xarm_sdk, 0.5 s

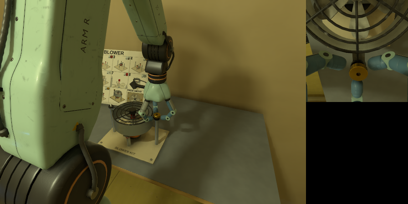R 359 0 141, -1 0 -100, 85 -52 -1, 34, tips 0 -25 133, 21 13 133, -21 13 132. Base. Camera -113 -190 526, 78 34 -53, 39 -92 0
arm.set_servo_cartesian([359.5, -0.3, 140.6, -179.3, 0.4, 58.8])
arm.set_gripper_position(203)
arm.move_thumb(0.0, -25.3, 132.6)
arm.move_index(21.4, 13.0, 132.6)
arm.move_middle(-21.1, 12.6, 132.5)
base.move(0.0, 0.0, 0.0)

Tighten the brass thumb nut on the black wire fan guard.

arm.set_servo_cartesian([359.6, -0.6, 140.5, -180.0, -0.2, 126.3])
arm.set_gripper_position(205)
arm.move_thumb(0.0, -25.2, 132.6)
arm.move_index(21.3, 13.0, 132.7)
arm.move_middle(-21.2, 12.6, 132.6)
base.move(0.1, 0.0, 0.0)
